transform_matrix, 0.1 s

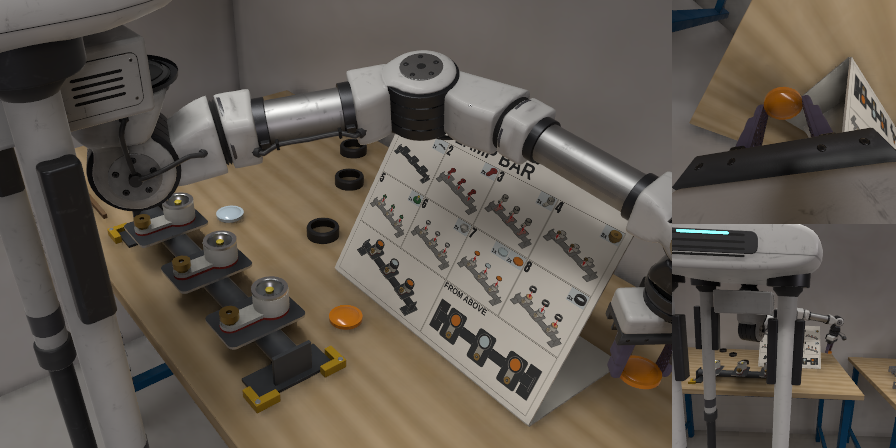R 649 -477 100, 12 17 -98, -82 58 0, 49. Base. Camera -18 -770 711, 50 68 -54, 80 -59 -1
matrix: -0.563 -0.818 0.120 0.649 -0.800 0.576 0.168 -0.477 -0.206 -0.002 -0.979 0.100; gripper: 0.049
base: 0.000 0.000 0.000

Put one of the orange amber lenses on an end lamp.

matrix: -0.657 -0.741 0.139 0.630 -0.726 0.671 0.152 -0.471 -0.206 -0.002 -0.979 0.133; gripper: 0.039
